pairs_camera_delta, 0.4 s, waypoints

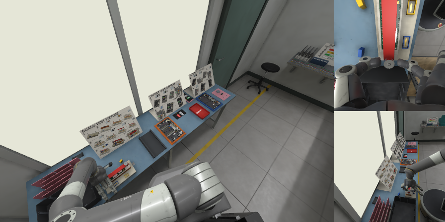R -436 483 867, 0 65 76, 61 60 -52, 39, tips 0 -32 158, 30 124 157, 0 30 160, -30 124 157. Base. Camera 1063, 0 -65 -76

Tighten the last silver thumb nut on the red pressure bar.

position x=-5 y=+3 z=-3 rotation rx=+0.5 ry=-17.5 rz=-20.4 grip=-1 thumb thumb_x=+0 thumb_y=+0 thumb_z=+0 index index_x=+0 index_y=+0 index_z=+0 middle middle_x=+0 middle_y=+0 middle_z=+0 ring ring_x=+0 ring_y=+0 ring_z=+1 | base forward=+0 left=+0 turn_left=+0.0
